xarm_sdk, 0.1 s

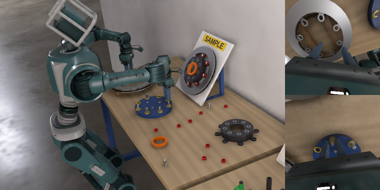R 478 -56 49, 0 0 -100, 9 -100 0, 22. L 350 213 127, 1 0 -100, -55 -84 0, 62. Base. Camera -75 -1711 968, 22 86 -45, 94 -30 -13
right.set_servo_cartesian([477.6, -55.8, 48.9, 179.8, -0.2, 5.4])
right.set_gripper_position(169)
left.set_servo_cartesian([350.2, 213.3, 126.8, -179.8, -0.3, -33.1])
left.set_gripper_position(481)
base.move(0.0, 0.0, 0.0)

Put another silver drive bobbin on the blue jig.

right.set_servo_cartesian([477.4, -56.5, 60.4, 179.8, -0.2, 5.2])
left.set_servo_cartesian([350.2, 213.4, 126.6, -179.8, -0.4, -33.1])
base.move(-0.2, -0.1, 0.0)
